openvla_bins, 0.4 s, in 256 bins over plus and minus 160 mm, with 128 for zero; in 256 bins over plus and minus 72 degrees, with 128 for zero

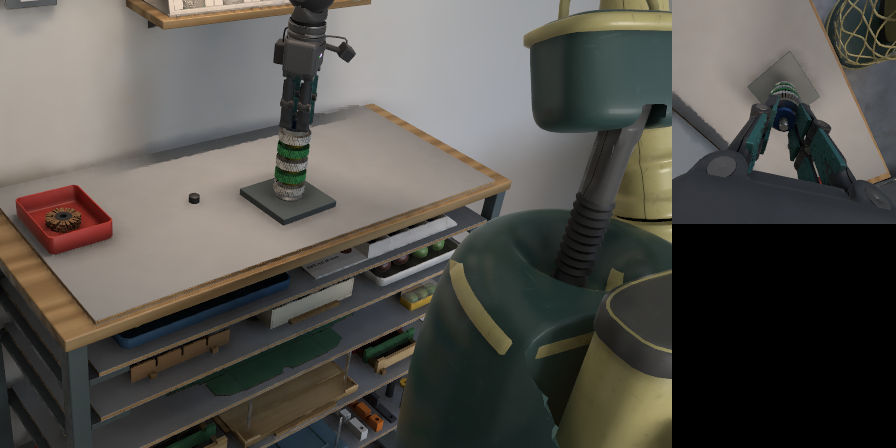R -69 -191 1398, -13 84 52, -19 50 -85, 24. Camera 756, 12 -85 -52

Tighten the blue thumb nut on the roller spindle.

128 127 127 128 128 128 111
